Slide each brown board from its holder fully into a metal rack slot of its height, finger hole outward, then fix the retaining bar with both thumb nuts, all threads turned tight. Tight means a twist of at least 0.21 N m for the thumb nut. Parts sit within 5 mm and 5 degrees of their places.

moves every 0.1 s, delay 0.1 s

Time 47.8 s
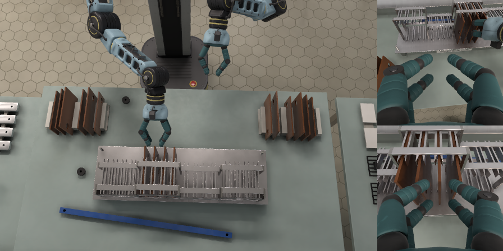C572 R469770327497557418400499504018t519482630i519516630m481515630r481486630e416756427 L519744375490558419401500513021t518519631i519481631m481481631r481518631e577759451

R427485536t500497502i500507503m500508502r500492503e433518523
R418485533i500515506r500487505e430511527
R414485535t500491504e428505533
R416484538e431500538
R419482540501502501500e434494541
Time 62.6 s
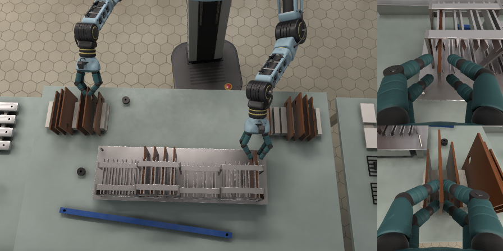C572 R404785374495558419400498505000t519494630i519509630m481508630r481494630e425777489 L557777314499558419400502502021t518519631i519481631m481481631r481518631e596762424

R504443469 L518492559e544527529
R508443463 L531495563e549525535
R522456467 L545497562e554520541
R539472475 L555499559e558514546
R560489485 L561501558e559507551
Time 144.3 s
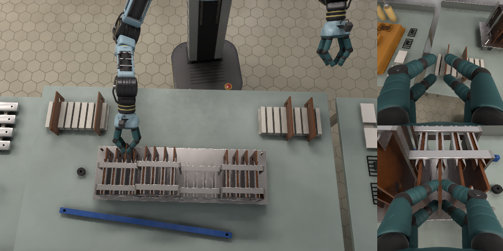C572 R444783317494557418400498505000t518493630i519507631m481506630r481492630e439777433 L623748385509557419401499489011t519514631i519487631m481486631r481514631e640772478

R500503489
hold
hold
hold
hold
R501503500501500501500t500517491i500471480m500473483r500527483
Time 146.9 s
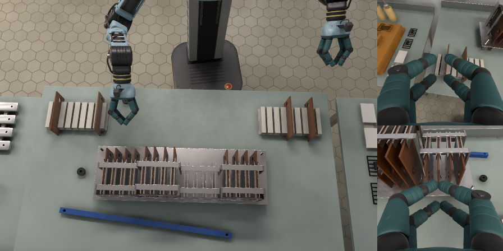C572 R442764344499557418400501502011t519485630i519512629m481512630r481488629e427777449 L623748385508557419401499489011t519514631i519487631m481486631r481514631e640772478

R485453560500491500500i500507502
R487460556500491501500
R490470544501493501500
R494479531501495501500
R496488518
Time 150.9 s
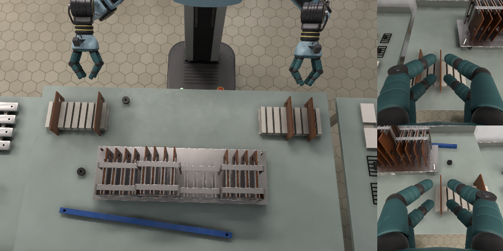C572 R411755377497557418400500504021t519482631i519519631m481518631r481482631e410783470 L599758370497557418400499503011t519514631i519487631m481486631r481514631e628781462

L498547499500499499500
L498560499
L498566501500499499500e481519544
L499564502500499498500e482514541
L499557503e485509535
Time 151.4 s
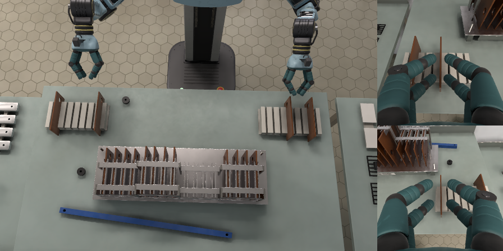C572 R411755377497557418400500504021t519482631i519519631m481518631r481482631e410783470 L598781370499557418400501502011t519514631i519487631m481486631r481514631e621789477

L499547502
L499538501
L499530500
L500524500
L500516500
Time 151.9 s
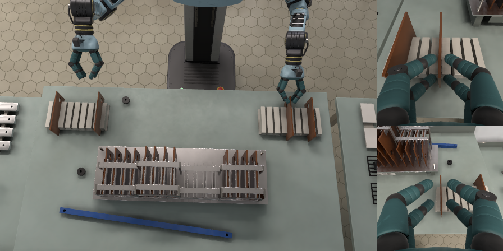C572 R411755377497557418400500504021t519482631i519519631m481518631r481482631e410783470 L598797370500557418400502502011t519514631i519487631m481486631r481514631e616791485

hold
L500503501
hold
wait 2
Rt500503499i500495499m500496499r500505499 Lt500495500i500505500m500505500r500496500
Rt500512495i500483493m500483493r500517493
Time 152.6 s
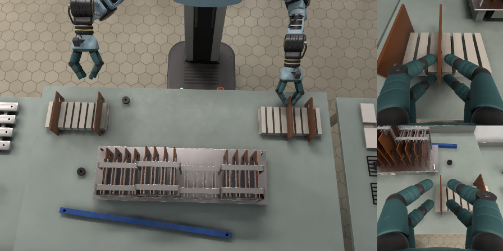C572 R411755377497557418400500504020t519482631i519519631m481518631r481482631e410783470 L598799370500557418400502502011t519514631i519487631m481486631r481514631e616792485

Rt500504499i500494498m500494498r500506498 Lt500495500i500505500m500505500r500496500
Rt500511496i500483493m500483493r500517493 Lt500494500i500505500m500505500r500496500
Rt500499501i500501501m500501501r500500501 Lt500499500i500501500m500505500r500496500
Rt500506498i500490496m500490496r500510496 Lt500498499i500503499m500502499r500499500
Rt500495503i500509505m500507504r500492504 Lt500489494i500518491m500517491r500485492
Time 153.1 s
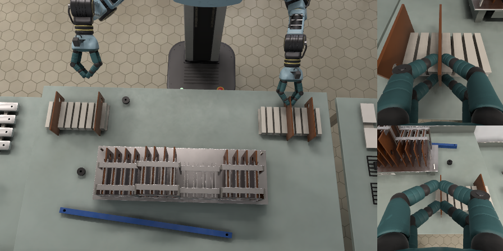C572 R411755377497557418400500504000t519491629i519506627m481507628r481493628e410783470 L598799370500557418400502502002t519509632i519490632m481491632r481510631e616792485

Ri500508504 Lt500479488i500530481m500529481r500471482
Rm500507503r500493503 Lt500474483i500537472m500537472r500464473
Lm500536473
R501503501 L500494501r500466474
R501510500i500501500 L501484499t500476485
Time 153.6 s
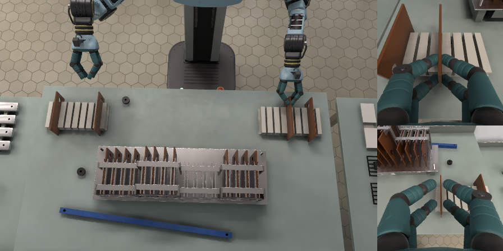C572 R411755377497557418400500504010t519487631i519513631m481513631r481487631e410784470 L598799370500558418400502502000t519507630i519492631m481493631r481507630e616792485

R500525499 L502470493r500466475
R500544499 L502455484e515493461
R500558499 L500446473e517489444
R500567499 L495443464e515485431
R500562501 L482451464
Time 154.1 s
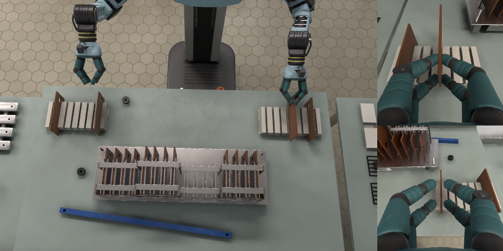C572 R411770376497557418400501504010t519487631i519513631m481514631r481487631e419791479 L598785363500558418400502502000t519507630i519492631m481493631r481507630e621789469

R499549502 L463464473
R498531503 L442479484
L425491492
R499506502 L415501497
L410508500e452510463
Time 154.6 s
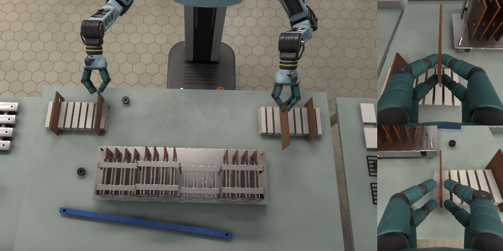C572 R411786377497557418400500504010t519487631i519513631m481514631r481487631e425795486 L579774354500558419400502501000t519507630i519492631m481493631r481507630e612789446

L408514502e449509469
L408518504e445508475
L411521506e444507481
L416523507e446506486
L429520506e453504490
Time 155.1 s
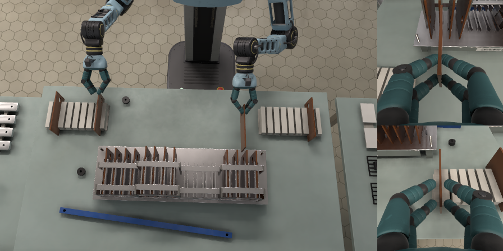C572 R411786377497557418400500504010t519487631i519513631m481514631r481487631e425795486 L542781354501558418400502501000t519507630i519492631m481493631r481507630e591792436

L446515504e464501494
L466509503
L483504502
hold
hold
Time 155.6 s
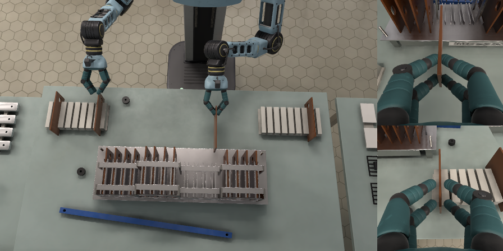C572 R411786377497557418400500504010t519487631i519513631m481514631r481487631e425795486 L524786355500557418400502501000t519507630i519492631m481493631r481507630e581792434

hold
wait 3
L502500501
L503500501
Lt500477486i500537471m500536472
hold
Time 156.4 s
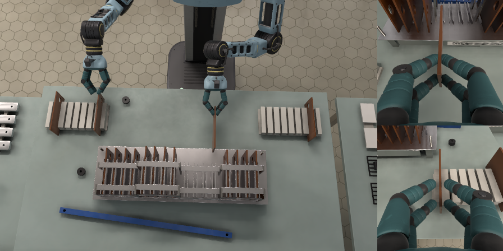C572 R411786377497557418400500504010t519487631i519513631m481514631r481487631e425795486 L524786355500558418400502502000t519507630i519492631m481493631r481507630e581792434

hold
hold
R500507500500500501500 L499501494
R499515499500500502500 L498504487500499499500
R499523498 L496506478
R500526498500501502500 L495507473500499498500
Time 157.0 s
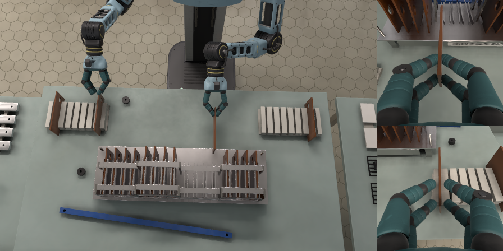C572 R410789376496557418400499504010t519487631i519513631m481514631r481487631e426795487 L523787352501558418400503501000t519507630i519492631m481493631r481507630e579792433

R501525498 L496505471
R502521498 L498503472e494490487
R502514499 L500501473
L501500473
L501500471
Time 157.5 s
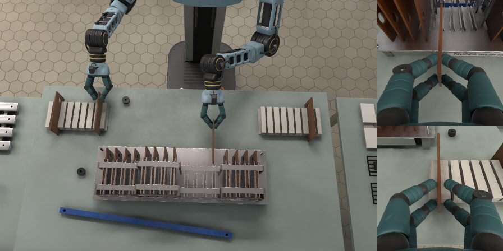C572 R410798375495557418400498505010t519487631i519513631m481514631r481487631e429797489 L522788340502558418400504500000t519507630i519492631m481493631r481507630e576788428

L501500467
L501500463500499500500
L501500460500498499500
L500500459500495497500e480473479
L499500460499493495500
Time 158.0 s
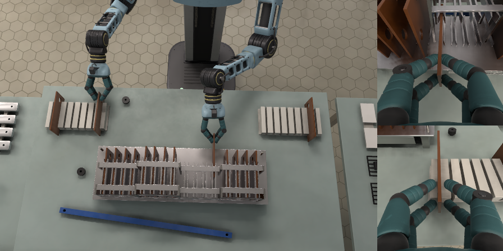C572 R410798375495557418400498505010t519487631i519513631m481514631r481487631e430797489 L522789326504558418400505499000t519507630i519492631m481493631r481507630e570780421

L498500466499494496500
L499499473500496497500
L500499480
L502499484
hold
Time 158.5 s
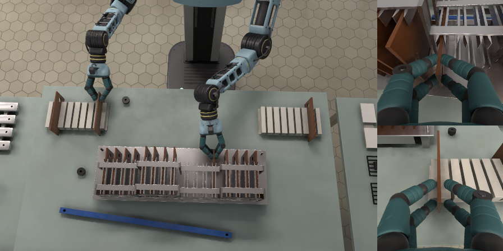C572 R410798375495557418400498505010t519487631i519513631m481514631r481487631e430797489 L521789313512557419401510492000t519506630i519492631m481493631r481507630e563771415

L502500496t500478488
hold
L501500498
hold
hold
hold
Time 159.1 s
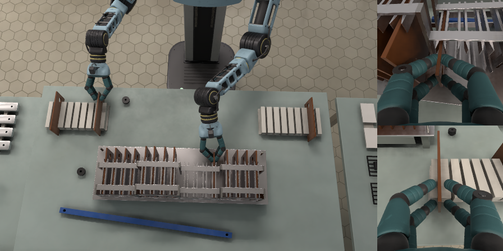C572 R410798375495557418400498505010t519487631i519513631m481514631r481487631e429797489 L521788311512557419401510492000t519506630i519492631m481493631r481507630e562770415

hold
hold
R502500499
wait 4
Rt500505500i500495500m500495500r500505500 Lt500489495i500521488m500521488r500481490
Lt500501500i500501500m500499500r500499500
Rt500505500m500495500r500506500 Lt500502500i500498500m500498500r500502500
